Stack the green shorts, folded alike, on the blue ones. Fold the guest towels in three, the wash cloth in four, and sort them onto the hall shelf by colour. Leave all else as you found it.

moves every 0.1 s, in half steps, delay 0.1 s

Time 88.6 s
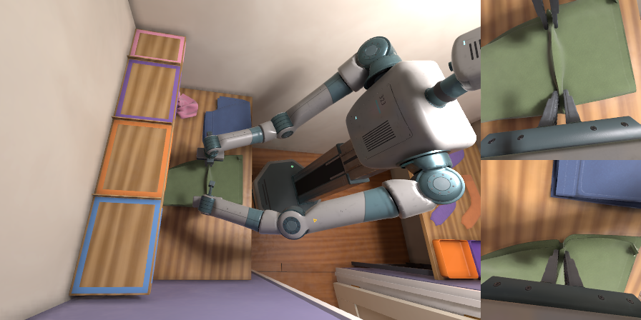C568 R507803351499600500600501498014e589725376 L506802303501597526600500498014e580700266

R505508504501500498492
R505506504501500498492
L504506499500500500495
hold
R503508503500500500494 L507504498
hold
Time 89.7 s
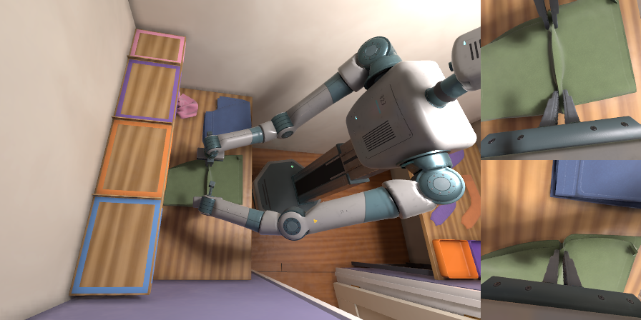C568 R507803351499600500600501498011e589725376 L506802303500596526600500498012e581700266

hold
R503508503
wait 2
R505492504499500502500 L506490502497502501500
R504474506501498504500 L504472506496502505500
R502450511501498509500 L505448510495500509500
R501428515502500511500 L505428515493500513495
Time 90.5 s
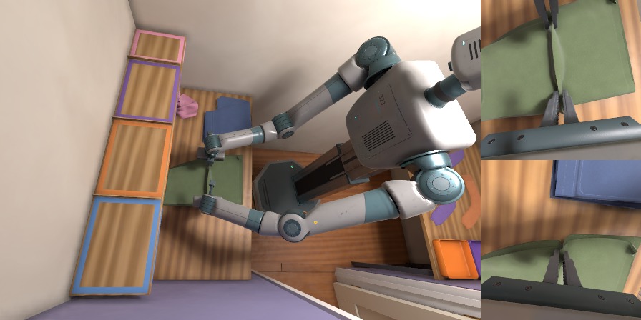C568 R507802351498600499600502498010e590727377 L506801304499597525600501498010e581700263

R504416518502500513500 L505416517493500514495
R503410520502500513500 L503414520493500514500
R503414522501500515500 L500414523492500516500
R500414523500500517500 L500414523493500519500e494464464
R503416522502500520500 L503414522493500521500
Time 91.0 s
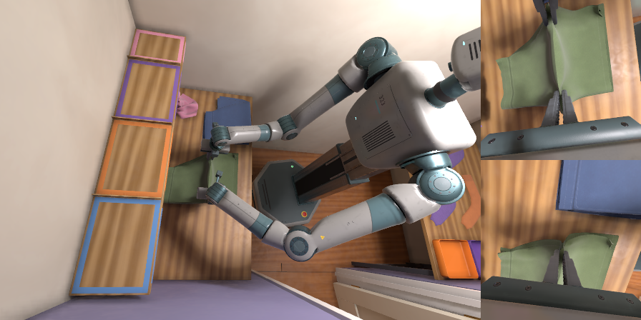C568 R507784355487599500599513498010e597731378 L506783307488597519599512498008e583694249

R503414522500500523500e519516517 L505410521494498523500
R505414523502500524500 L509414522493498525500
R503412527501500526500 L508414524495498526500
R501414528501500526500 L506418530495500526500
R499420534500500525500 L503420533495500526500
